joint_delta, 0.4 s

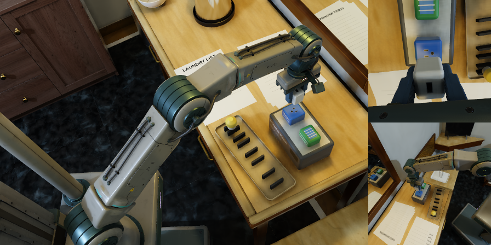R joints -38 51 -4 58 3 71 97, 594 390 214, 0 0 -100, -89 -46 0, 34. Torso joints 511. Camera 431 -236 1152, -15 51 -85, 99 1 -17

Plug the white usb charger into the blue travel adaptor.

R499506494487505507525466
